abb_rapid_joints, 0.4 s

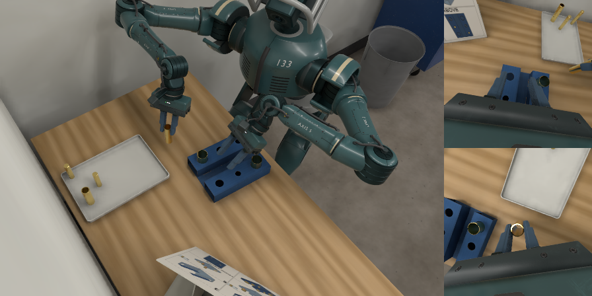R joints 107 44 -93 119 87 -81 -122, 443 -128 115, 33 10 -94, 30 -95 1, 23. L joints 102 45 -88 136 63 -78 -105, 423 86 135, 63 -23 -74, -34 -94 0, 46. Torso joints 254. Base. Camera 959 443 1099, -47 -33 -82, -62 78 4
T_ROB_R: MoveAbsJ [107.0,44.5,-93.2,119.3,87.3,-81.0,-121.9], vmax, fine, tool0;
T_ROB_R: g_MoveTo 23.2;
T_ROB_L: MoveAbsJ [102.4,45.1,-88.5,136.1,62.7,-78.1,-104.5], vmax, fine, tool0;
T_ROB_L: g_MoveTo 45.9;
Set_torso [253.9];
Set_base [0.0,0.0,0.0];

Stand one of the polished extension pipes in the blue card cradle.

T_ROB_R: MoveAbsJ [109.1,31.0,-92.0,122.8,88.7,-81.9,-106.4], vmax, fine, tool0;
T_ROB_R: g_MoveTo 15.3;
T_ROB_L: MoveAbsJ [104.1,65.1,-85.7,138.0,71.6,-72.5,-122.3], vmax, fine, tool0;
Set_torso [255.0];
Set_base [0.0,-0.3,0.0];
